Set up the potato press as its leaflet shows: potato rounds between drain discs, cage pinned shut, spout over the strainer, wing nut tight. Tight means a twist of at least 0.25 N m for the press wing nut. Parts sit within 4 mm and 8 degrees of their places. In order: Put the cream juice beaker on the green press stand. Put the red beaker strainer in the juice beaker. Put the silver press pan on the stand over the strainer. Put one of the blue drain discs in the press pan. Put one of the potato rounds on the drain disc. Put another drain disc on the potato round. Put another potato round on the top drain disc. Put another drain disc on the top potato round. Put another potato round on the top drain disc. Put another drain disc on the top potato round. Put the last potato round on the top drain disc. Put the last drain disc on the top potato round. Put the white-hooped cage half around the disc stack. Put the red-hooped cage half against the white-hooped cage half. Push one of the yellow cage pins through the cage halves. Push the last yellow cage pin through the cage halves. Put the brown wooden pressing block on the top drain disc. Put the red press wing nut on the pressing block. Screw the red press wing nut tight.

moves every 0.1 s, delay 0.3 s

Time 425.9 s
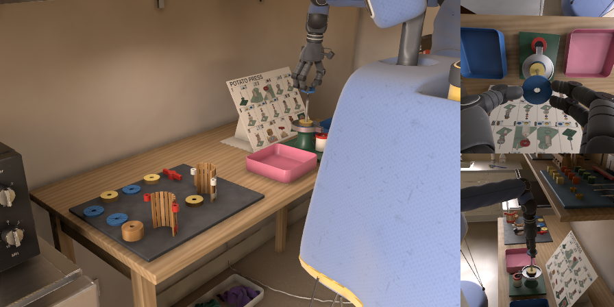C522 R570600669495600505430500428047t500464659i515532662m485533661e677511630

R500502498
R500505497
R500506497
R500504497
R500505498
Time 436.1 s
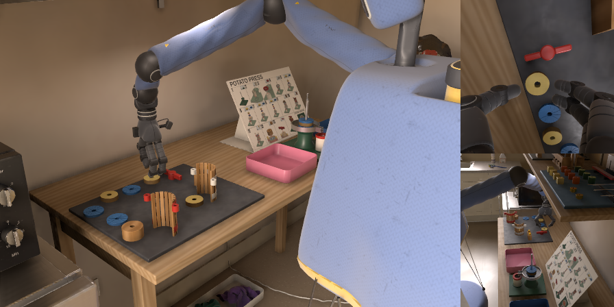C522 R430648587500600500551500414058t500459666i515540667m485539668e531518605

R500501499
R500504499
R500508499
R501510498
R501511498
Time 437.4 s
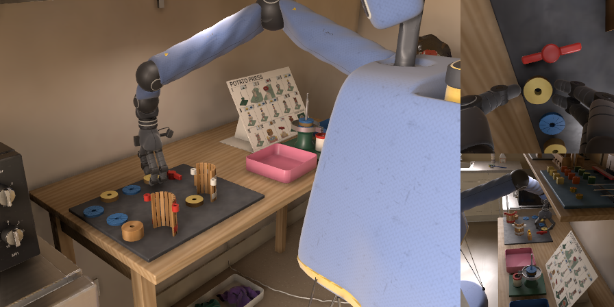C522 R430656587500600500551500414058t500459666i515540667m485539668e530523606

hold
R500500499t500505495i500495493m500495493
R500502499t500505493
Ri500495494m500496494
Ri500496498m500496498
Rt500499502i500496499m500501500
Rt500496506
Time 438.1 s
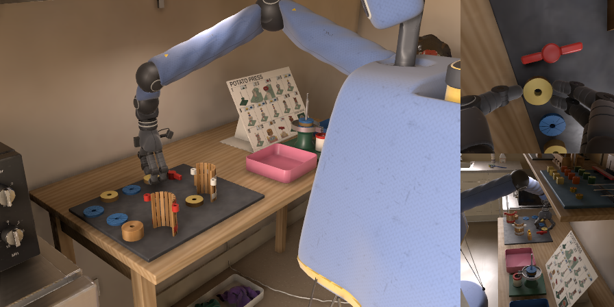C522 R430657587500600500551500414049t500463661i515535661m485535662e530524606

Rt500499503i500499499m500501500
Rt500503500i500499499m500498499
Rt500507496i500496499m500495498
Rt500507496
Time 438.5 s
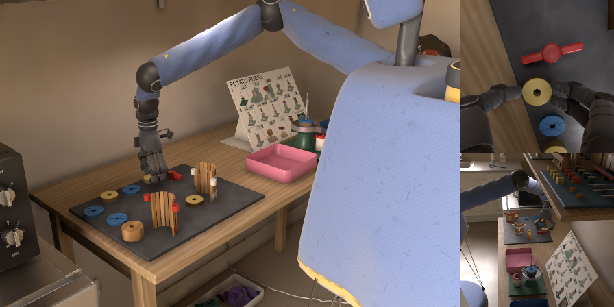C522 R430657587500600500551500414050t500461663i515532660m485535661e529524606

Ri500495499m500496498
Ri500495499m500496499
hold
Rm500496499
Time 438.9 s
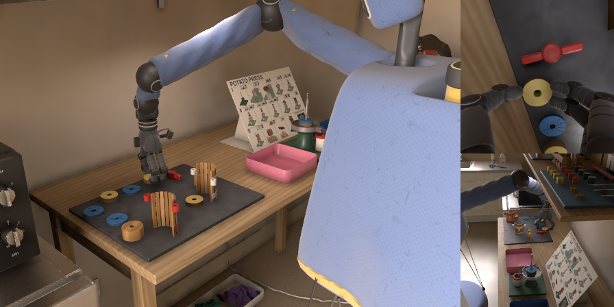C522 R430657587500600500551500414046t500464661i515531660m485533660e529524606

R500498499
R500491499
R502482499e502490497
R508475504501501501500t500504498i500494498e511483502
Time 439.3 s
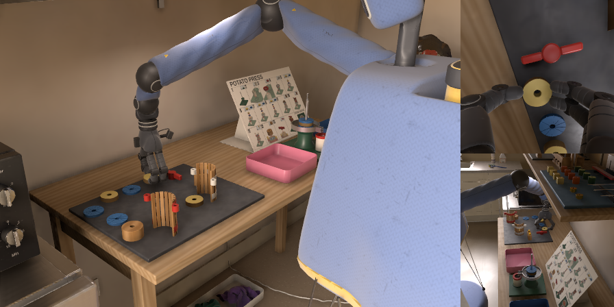C522 R430657587500600500551500414045t500465660i515531660m485532660e529524606

R517473511503502503500
R530480519505503505500
R540488525506503506500
R544493529504503505500e545489529
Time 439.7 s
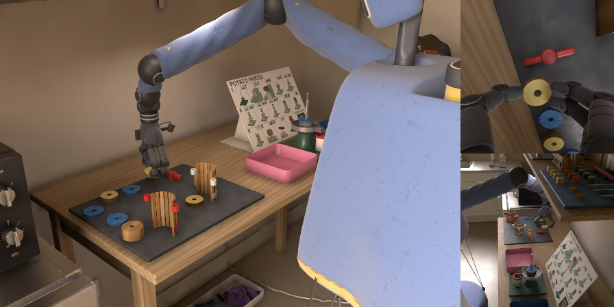C522 R432650589499600502550502414044t500465660i515530660m485532660e532519606

R543493530501504502500e543492526
R543494528500504501500e542494524
R544495526500505501500e543496523
R545491524500506501500e545494521
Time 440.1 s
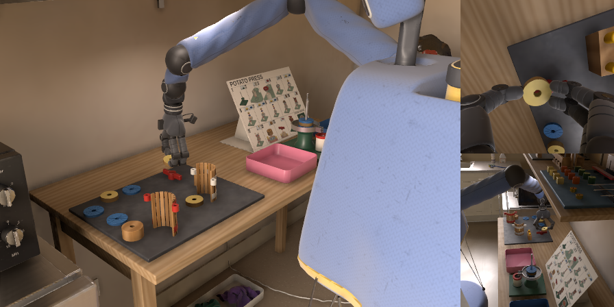C522 R448645600491599508546512412044t500465659i515530660m485531660e549512617

R546488520500507500500
R546484513499510500500
R546482506499512499500
R546481502498513499500e542491509
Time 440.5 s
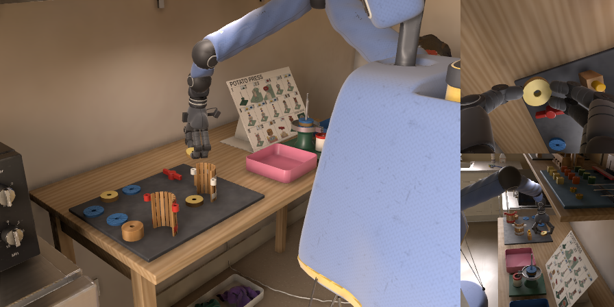C522 R466642611490599509539512409044t500465659i515530660m485531660e568509626

R546480501498513499500i500494497m500497499
R548480501498514499500
R549480500498514499500
R549480500498513499500e550494504
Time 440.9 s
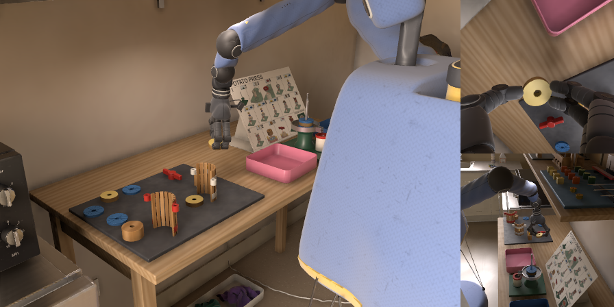C522 R486635615491599508522510403044t500465659i515530660m485531660e588505632

R549479501498513499500e551494502
R548479504498514499500e552496501
R548478507497515498500e551499501
R546477512497515497500e550500499
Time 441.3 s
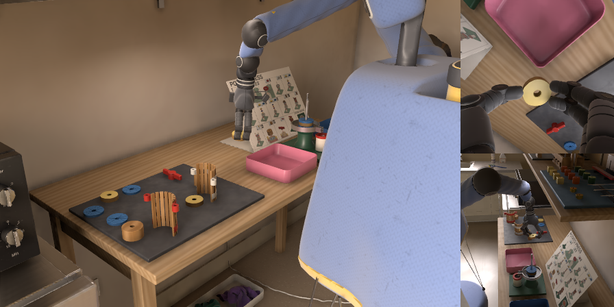C522 R507628616492599508503508400044t500465659i515530660m485531660e609502635

R545474516497516497500e549499497
R544474517497516497500e547500495
R543474517497516497500e545502494
R542475518497517497500e542504494
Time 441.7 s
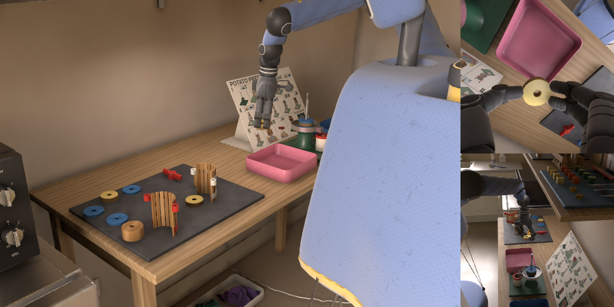C522 R526619620494600505482504402044t500465659i515530660m485531660e631501635

R541475520498517497500e539504494
R540477523498516497500e537506493
R540479527499516497500e537509493
R535484536500514499500e534512495
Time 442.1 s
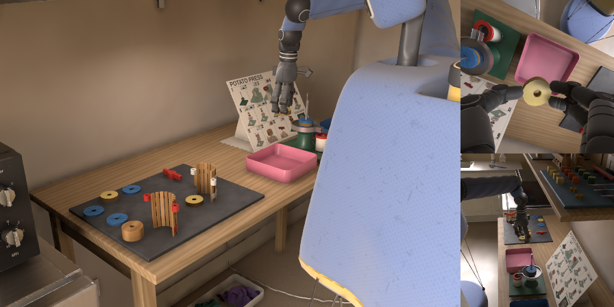C522 R545609628497600502460501409044t500465659i515530660m485531660e652501633

R529488543502513501500e530514497
R526492546503512501500e526515499
R525493544503511501500e523515499
R520495542503508501500e516512500
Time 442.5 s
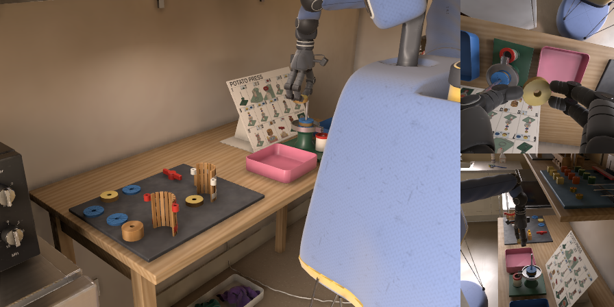C522 R560602641497600501441499419044t500465659i515530660m485531660e668505630

R513497537502505500500e507508501
R507500531e500505503
R503503523i500494497m500496498e498504504
R501501513e499503503
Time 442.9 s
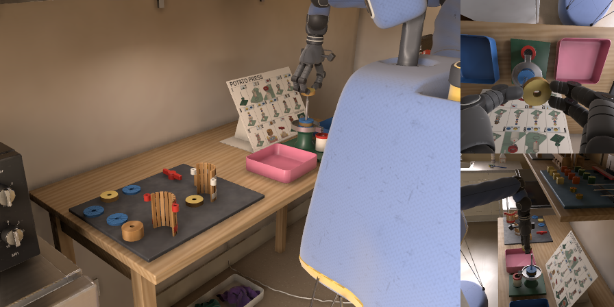C522 R569600660495600504431499428044t500465659i515530660m485531660e678511629

Re500502501
R500498498501500500500
hold
R499498499501500500500
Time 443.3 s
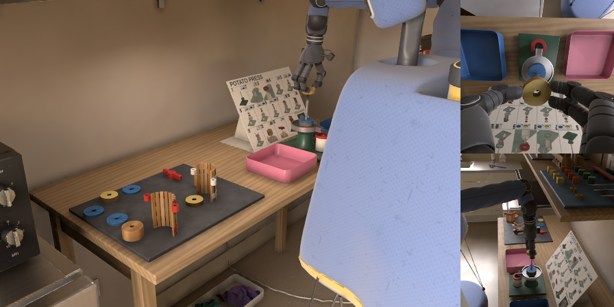C522 R571601668496600504430500428044t500464659i515530659m485531659e677512630

hold
hold
hold
hold
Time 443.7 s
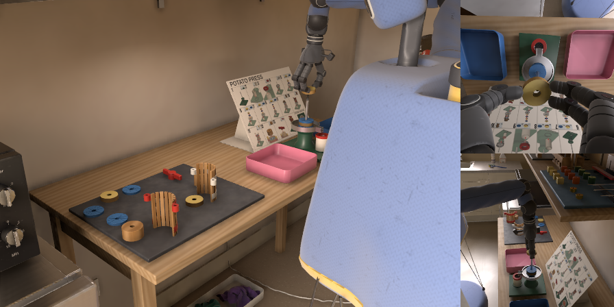C522 R570601668496600505430500428044t500464659i515530659m485531659e677512630

hold
R500498498
R500498497
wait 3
R499498499499500501500
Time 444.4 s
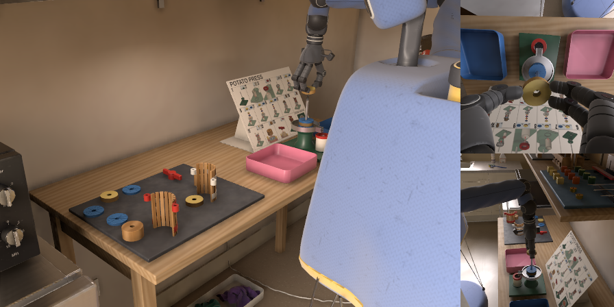C522 R570601668496600505430501428044t500464659i515530659m485531659e677512630

R499498499498500502500
R500499499498500502500
R500499499497500503500
R500498499496500504500
R500498500495500505500
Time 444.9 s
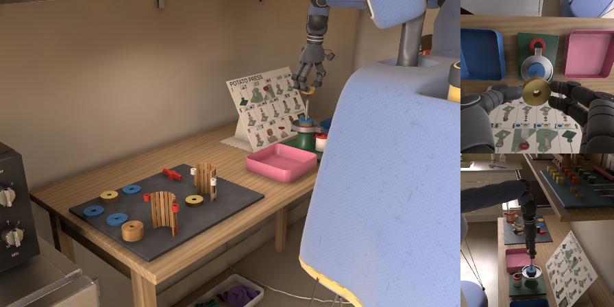C522 R570601668494600503430498428044t500464659i515530659m485531659e678513630

R500499499496500504500
R499499499496500504500
R499499498497500503500
R500499498498500502500
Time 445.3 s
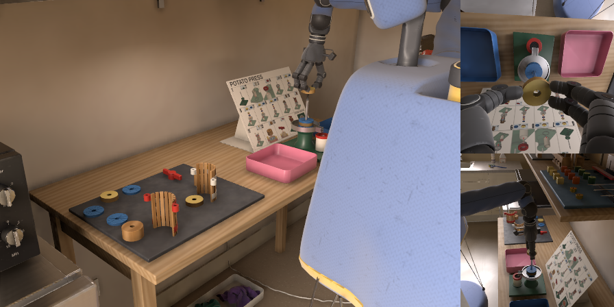C522 R570601668488599497431490429044t500464659i515530659m485531659e681516631

hold
hold
hold
R500499499
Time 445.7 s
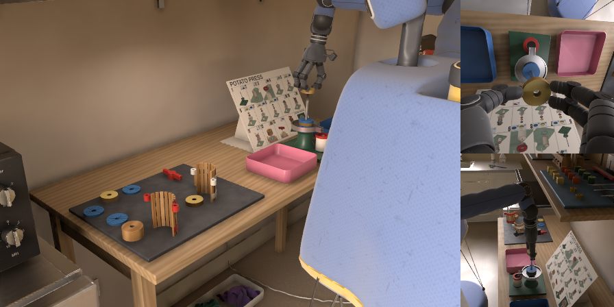C522 R570601668485599493431485429044t500464659i515530659m485531659e683519631

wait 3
R500500498
R500501498
R500503499
R500505499
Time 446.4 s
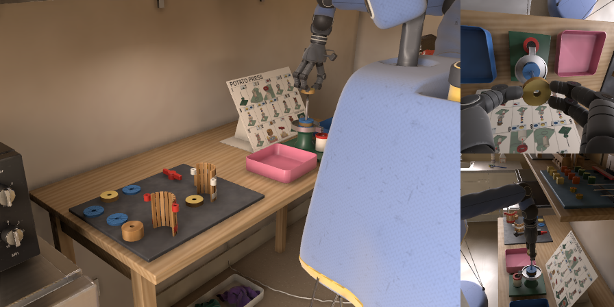C522 R570602668485599493431485429044t500464659i515530659m485531659e683519631

R500507498499500499500e498501502
R499507498e497500502
R498506498
R500505498
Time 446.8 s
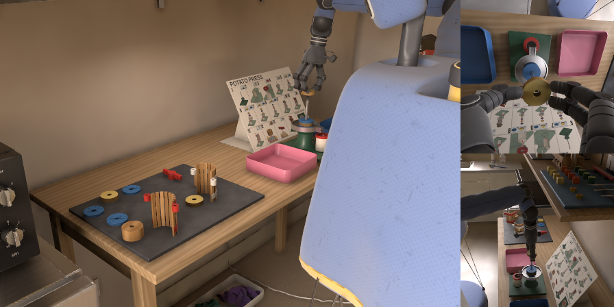C522 R570604668485599493431485429044t500464659i515529659m485531659e683520631

R501503499
R500502499
R499501498
hold
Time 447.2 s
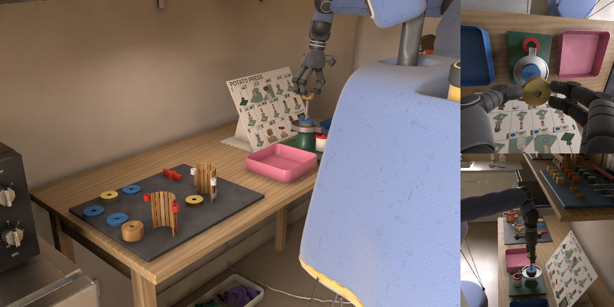C522 R570607668486599492431485429044t500464659i515529659m485531659e682520632

hold
hold
hold
R500501498
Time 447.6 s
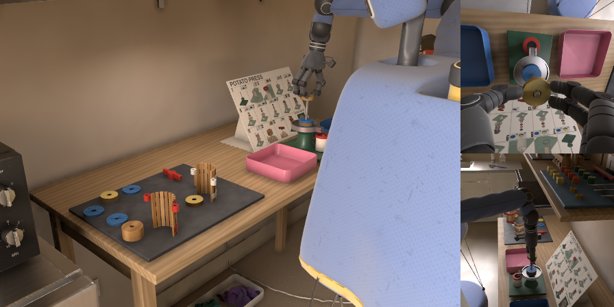C522 R570608668486599492431485429044t500464659i515529659m485531659e682521632

R500504498
R500509498499500500500
R500513499
R500518499
R500520499500500500500e499508504
R501522498499500500500
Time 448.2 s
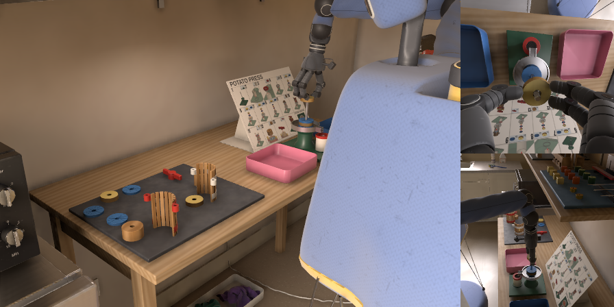C522 R570610668486599492431484429044t500464659i515529659m485531659e683522633

R500521498
R501519498
R501515498500500500500
R500510498
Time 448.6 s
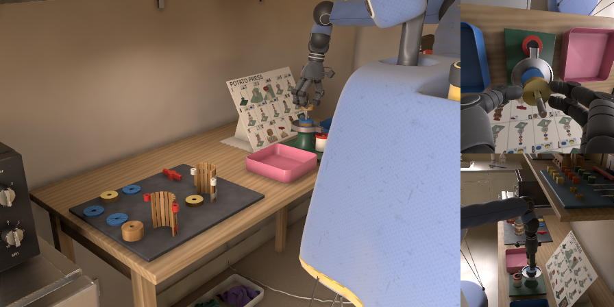C522 R570619668486599491431484430044t500464659i515529659m485531659e682525634

R499508498
hold
hold
hold
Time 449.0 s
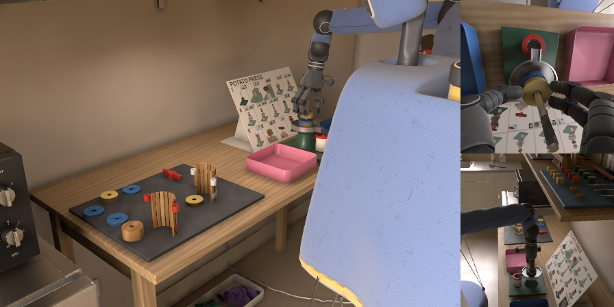C522 R570627668486599490431483430044t500464659i515529659m485531659e682528636

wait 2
Rt500502500i500497499m500498499
Rt500501500i500499500m500499500
Rt500499502i500502500m500502500
Rt500497505i500503500m500503501
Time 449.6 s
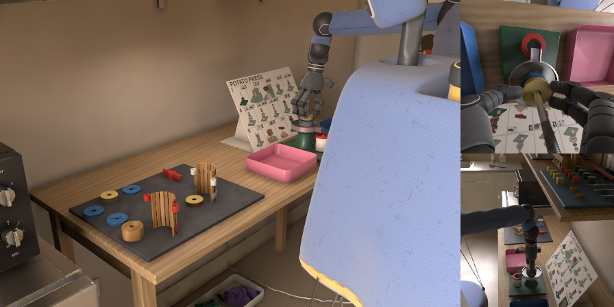C522 R570628668486599490431483430044t500464659i515529659m485531659e682529636

Rt500496506i500504501m500504503
Rt500494509i500509509m500506508
Rt500493507m500506508
Rt500490507i500506507m500505506
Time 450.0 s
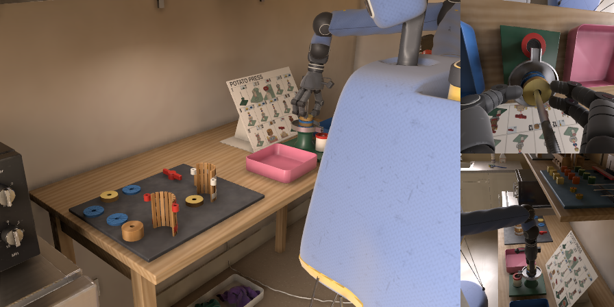C522 R570628668486599490431483430047t500463662i515531659m485532660e682529636

Rt500494502
Rt500495500
Rt500496498
Rt500495498
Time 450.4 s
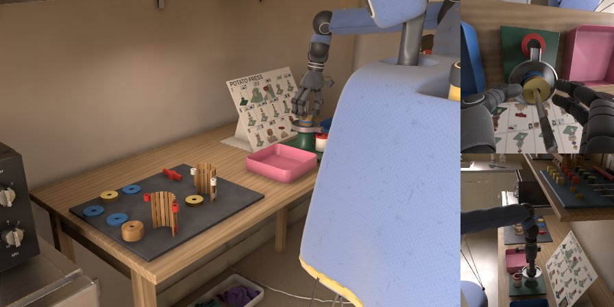C522 R570627668486599491431484430056t500461667i515540668m485539668e682528636

Rt500501498
Rt500501501
hold
hold
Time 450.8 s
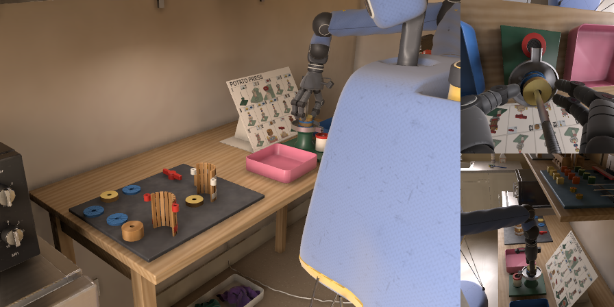C522 R570628668487599490431483430061t500457666i515540669m485540669e682529636

hold
hold
R501499499t500495508i500505507m500505507
R502499499
hold
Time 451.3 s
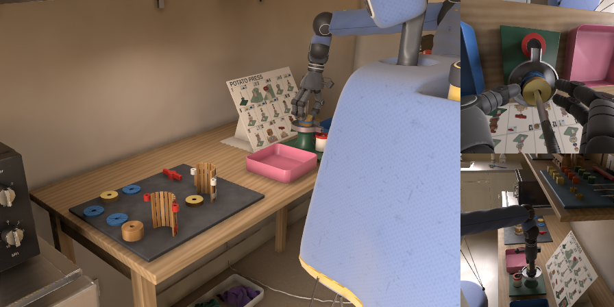C522 R570628668486599490431483430060t500458667i515540669m485540669e682529636

Ri500500502m500500502
Rt500501500
Rt500501499
hold
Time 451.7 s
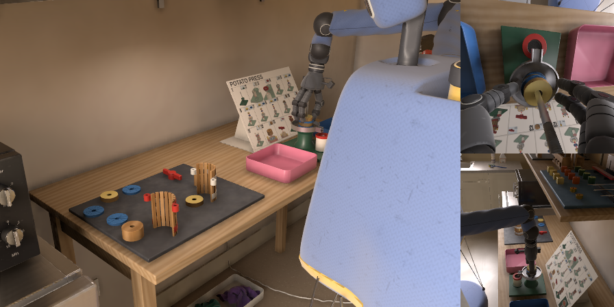C522 R571628668486599490431483430071t500453675i515546675m485546676e683529636

R500499499
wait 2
R503495495501500498500
R507493491502499497500e500494497
R511491486503499495500
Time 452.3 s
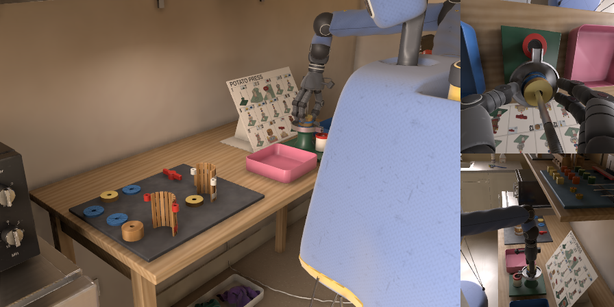C522 R571628668486599490431483430069t500454674i515545676m485545676e683529636

R515491482504499494500
R516491479505498493500
R515493480504497493500
R512494482503498495500
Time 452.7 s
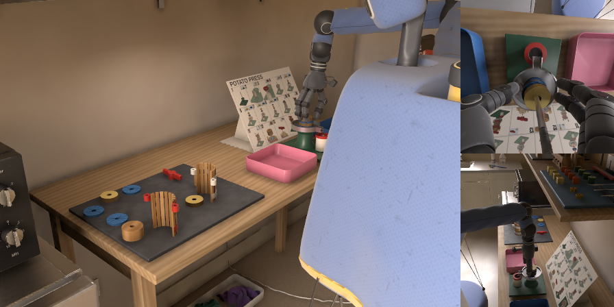C522 R574626665491599493431489429069t500454674i515545676m485545676e683527634

R509496486502499496500e502495497
R505497492
R501498496
hold
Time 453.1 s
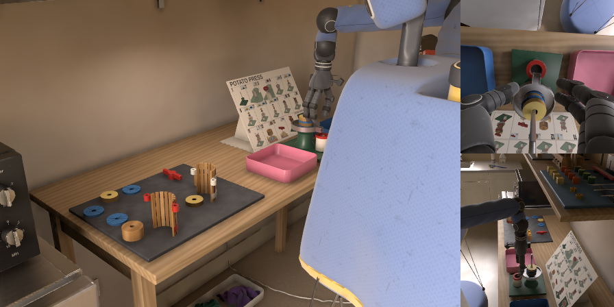C522 R580624657499600499432498426069t500454674i515545676m485545676e685525633

hold
hold
R495499492501498500500t500503496i500496494m500496494
R489499484501496500500t500505493i500495493m500495493
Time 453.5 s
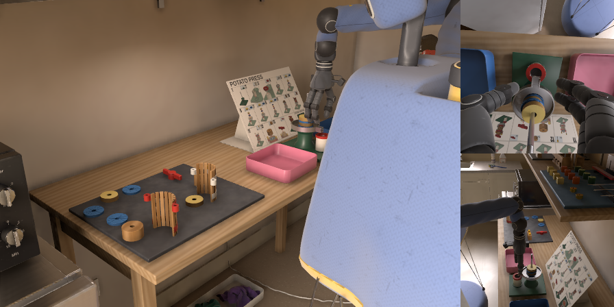C522 R581624656500600499433499426069t500454674i515545676m485545676e685524632

R481500475501495500500t500505493i500496493m500496493
R475501470500494500500t500502499i500499500m500500501e481490505
R471501465500492500500t500499499i500500498m500500498e475486505
R468500462500491500500t500499502i500499500m500499500e472485506
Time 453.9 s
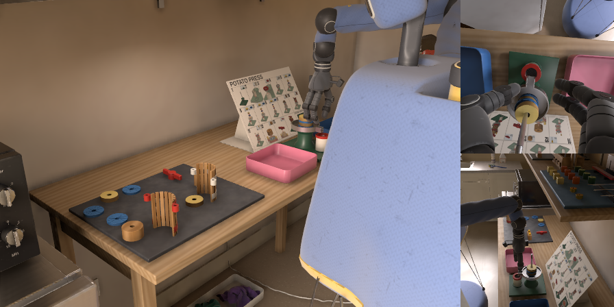C522 R578624652500600500435500424060t500458670i515540670m485540670e684523632

R464501464500490501500t500502501i500497498m500497498e468487507
R459502469501489502500t500500499i500500499m500500499e464487507
R456503476502487502500t500501499e461489507
R454502481502486503500t500503498i500499500m500498500e459490506
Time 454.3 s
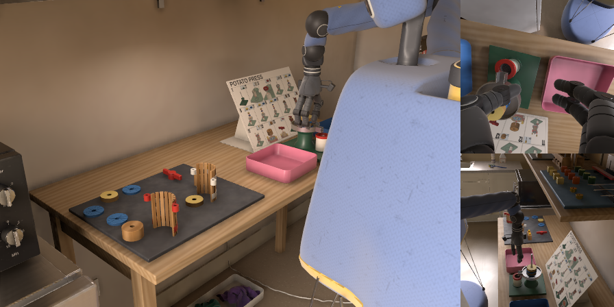C522 R566625638501600501444501417059t500458669i515539669m485539669e673516634

R452505481502486503500t500499498i500501499m500501499e458492506
R451506480503486503500t500499498e455494506
R451507481503486503500t500498499i500501500m500501499e456496505
R452506482503486504500e457496503
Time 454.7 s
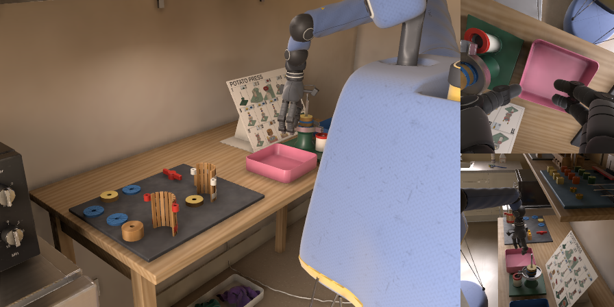C522 R548627629499600504461503408056t500461667i515539668m485538668e654509637

R453506484503486504500e460498502
R454505485503486504500e460500502
R453506488503485502500e457501501
R451507490502485501500e454502499
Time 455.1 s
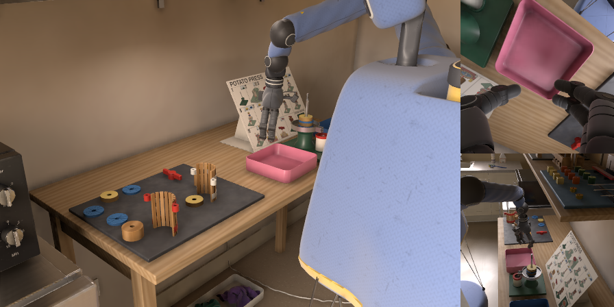C522 R528630621494600508480506402058t500459666i515540668m485539667e634505638

R449509492502485500500e451504498
R448510495502485500500e451505497
R448511496502484500500e451507496
R448513495502484500500e451509494
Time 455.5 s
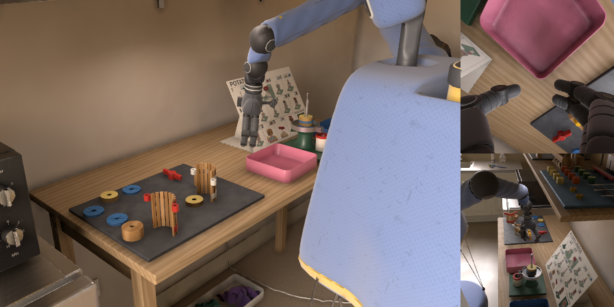C522 R508634617491599509500509400058t500459666i515539668m485539667e614504637

R448512495502485500500e451509492
R448511495502485500500e451509489
R450510492502485500500e453509488
R453509488502485500500e455509486
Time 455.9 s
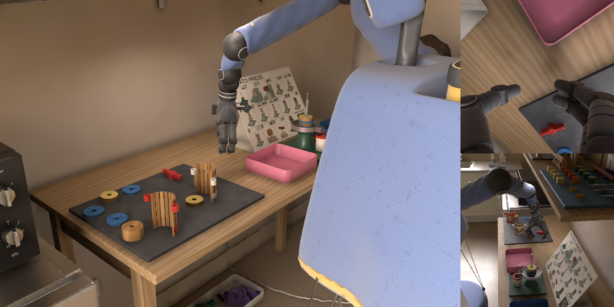C522 R486639615491599509523511403058t500459666i515539668m485539667e592506634

R455506481502487500500e456508484
R457504474501490500500e457507481
R459502469501492500500
R460502466501493500500
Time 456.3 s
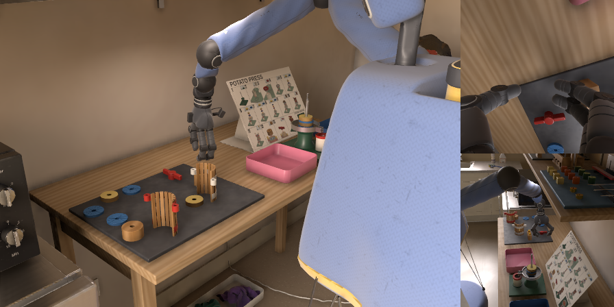C522 R466644611491599509543512411058t500459666i515539668m485539667e571508628

R460500464501492500500
R461500463501491500500e461505474
R464501464500489498500e462505472
R466503465498487497500e462508471
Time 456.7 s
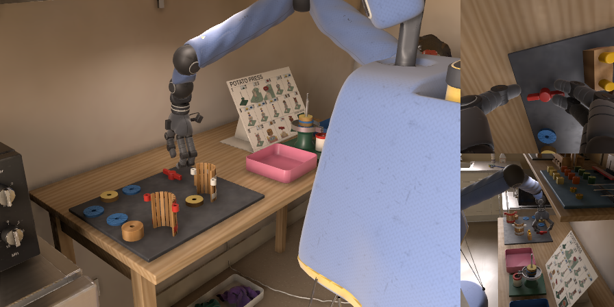C522 R449645598491599509553513416058t500459666i515539668m485539667e553510619

R465505466497486496500e461511470
R463505467497486495500
R465505469497490496500
R470506472497494497500
